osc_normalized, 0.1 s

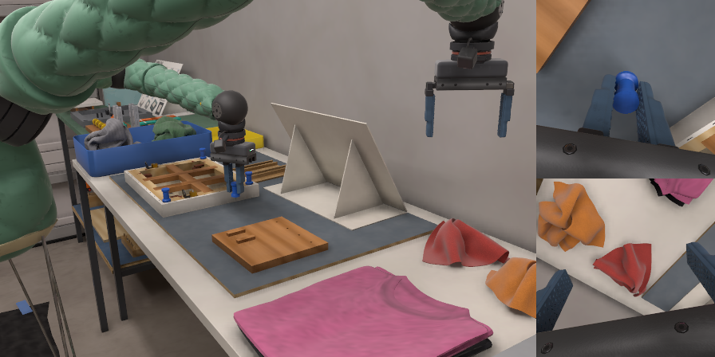R 734 -624 321, 1 0 -100, -63 78 0, 110. L 639 -51 104, 0 -1 -100, -34 94 -1, 21. Base. Camera -107 -1094 530, 60 74 -30, 76 -64 -4

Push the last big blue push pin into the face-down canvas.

[0.000, 0.000, 0.000, 0.000, 0.000, 0.000, -1.00, -0.011, 0.166, -0.004, 0.000, 0.000, 0.000, 1.00, 0.000, 0.000, 0.000]
